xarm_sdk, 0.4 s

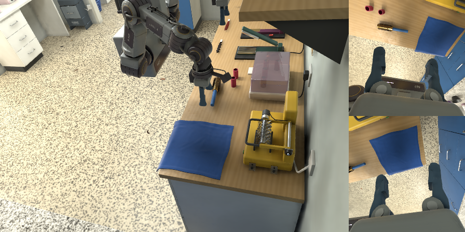R 376 -344 427, 0 0 -100, 0 -100 0, 72. L 365 57 513, 0 0 -100, 0 -100 0, 72. Base. Camera 618 -1038 1044, -35 64 -68, 93 32 -18
right.set_servo_cartesian([376.3, -344.1, 426.7, -179.9, 0.0, 0.0])
right.set_gripper_position(850)
left.set_servo_cartesian([365.0, 56.5, 512.7, -179.9, 0.0, 0.0])
left.set_gripper_position(850)
base.move(0.0, 0.0, 0.0)

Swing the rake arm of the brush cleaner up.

right.set_servo_cartesian([376.2, -346.3, 427.4, -180.0, 0.0, 0.0])
left.set_servo_cartesian([364.9, 54.5, 512.5, -180.0, 0.0, 0.0])
base.move(1.2, -79.5, -8.9)
